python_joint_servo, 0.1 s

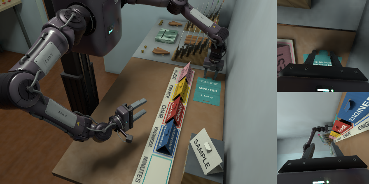R joints 59 84 -131 113 47 43 -34, 344 -205 160, 50 87 0, 0 0 -100, 56. L joints 80 25 -119 41 -60 18 23, 609 316 12, 0 1 -100, 100 0 0, 48. Torso joints 777. Base. Camera 524 -790 783, -24 71 -66, 94 33 0
right.servo_j([1.023, 1.471, -2.295, 1.964, 0.814, 0.743, -0.593])
right.gripper.move(0.056)
left.servo_j([1.404, 0.433, -2.080, 0.717, -1.054, 0.308, 0.410])
left.gripper.move(0.048)
torso.move(0.777)
base.move(0.000, 0.000, 0.000)

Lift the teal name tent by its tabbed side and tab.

right.servo_j([1.024, 1.471, -2.294, 1.964, 0.813, 0.743, -0.593])
left.servo_j([1.400, 0.433, -2.076, 0.717, -1.048, 0.310, 0.412])
left.gripper.move(0.008)
